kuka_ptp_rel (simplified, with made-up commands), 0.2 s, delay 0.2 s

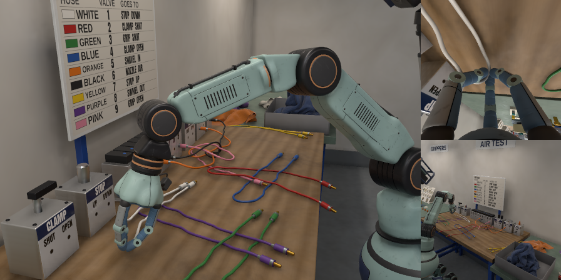R joints -39 31 67 -4 53 -101, 529 424 43, 21 26 -94, -76 65 1, 0, tips 0 -14 146, 5 1 148, -4 0 147. Torso joints 73. Base. Camera 179 999 461, 28 -91 -30, -96 -29 -1

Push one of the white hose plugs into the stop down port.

PTP_REL {A1 -0.18, A2 0.29, A3 -0.45, A4 -0.32, A5 0.69, A6 0.77}
GRIP(48.5)
